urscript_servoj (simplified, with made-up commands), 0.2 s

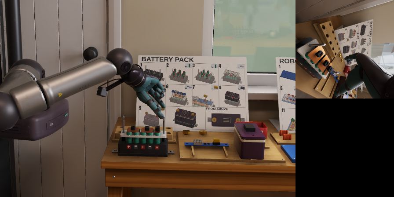R joints 75 95 108 116 -68 59 -76, 501 15 130, 63 12 -77, -19 98 0, 96, tips 15 -12 123, 23 106 124, 6 106 125, -10 40 66, -22 40 60. Torso joints 575. Base. Camera 734 -1326 475, -20 96 -22, 98 20 1
servoj([1.3057, 1.6499, 1.8766, 2.0240, -1.1946, 1.0256, -1.3297])
rq_move(0)
set_thumb([0.015, -0.012, 0.123])
set_index([0.023, 0.106, 0.124])
set_middle([0.006, 0.106, 0.125])
set_ring([-0.010, 0.040, 0.066])
set_little([-0.022, 0.040, 0.060])
set_torso([0.575])
set_base([0.000, 0.000, 0.0000])

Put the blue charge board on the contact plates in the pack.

servoj([1.2156, 1.6086, 1.8424, 1.9317, -1.1703, 1.0596, -1.2967])
rq_move(57)
set_thumb([0.015, 0.004, 0.124])
set_index([0.023, 0.092, 0.125])
set_middle([0.006, 0.094, 0.125])
set_little([-0.021, 0.040, 0.059])
set_base([0.000, 0.000, -0.0003])
